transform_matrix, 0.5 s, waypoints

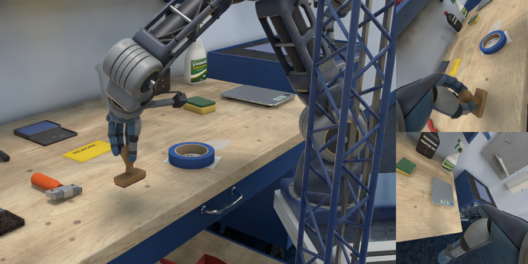R 576 18 239, 0 0 -100, 100 0 0, 81, tips 13 -10 103, 18 89 104, 3 90 105, -11 90 102. L 142 565 113, 0 0 -100, -97 -26 0, 24, tips 13 -21 104, 17 -57 105, 3 -58 105, -11 -52 102. Camera -725 538 469, 93 -11 -34, -12 -99 0
right matrix: 0.000 1.000 -0.002 0.576 1.000 0.000 -0.001 0.018 -0.001 -0.002 -1.000 0.239; gripper: 0.081; thumb: 0.013 -0.010 0.103; index: 0.018 0.089 0.104; middle: 0.003 0.090 0.105; ring: -0.011 0.090 0.102
left matrix: 0.258 -0.966 0.000 0.142 -0.966 -0.258 0.000 0.565 -0.001 0.000 -1.000 0.113; gripper: 0.024; thumb: 0.013 -0.021 0.104; index: 0.017 -0.057 0.105; middle: 0.003 -0.058 0.105; ring: -0.011 -0.052 0.102

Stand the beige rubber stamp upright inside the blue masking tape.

right matrix: 0.000 1.000 -0.001 0.575 1.000 0.000 0.000 0.018 0.000 -0.001 -1.000 0.239
left matrix: 0.220 -0.976 0.000 0.161 -0.976 -0.220 -0.001 0.552 0.001 0.000 -1.000 0.113; gripper: 0.010; thumb: 0.014 -0.034 0.101; index: 0.017 -0.048 0.103; middle: 0.003 -0.054 0.104
